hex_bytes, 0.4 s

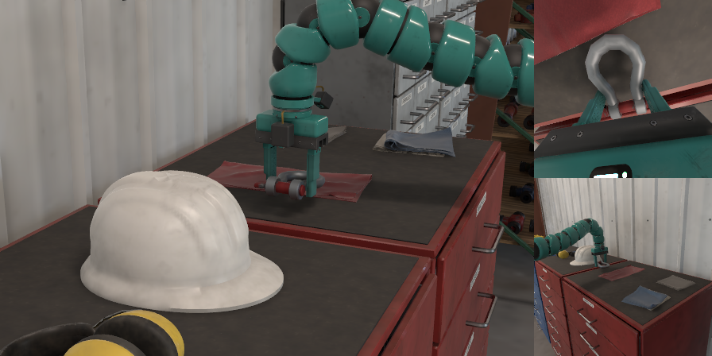R 43 412 1310, 0 100 0, 89 0 -46, 63. Camera 458, 0 29 96, 100 -1 0

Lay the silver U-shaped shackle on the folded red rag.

B636DB7967F27F7953840
